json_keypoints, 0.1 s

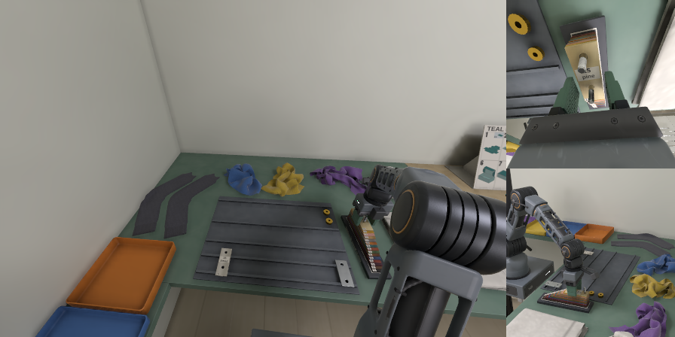R 500 -167 84, 0 0 -100, 9 -100 0, 44. Base. Camera 27 176 628, 80 9 -60, 11 -99 0
{"arm": {"points": [499.3, -166.5, 203.7, 496.7, -134.6, 83.7, 502.5, -198.7, 83.7]}, "base": [0.0, 0.0, 0.000]}

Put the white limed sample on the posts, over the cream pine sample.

{"arm": {"points": [499.3, -166.5, 206.7, 496.7, -134.6, 86.6, 502.5, -198.7, 86.7]}}
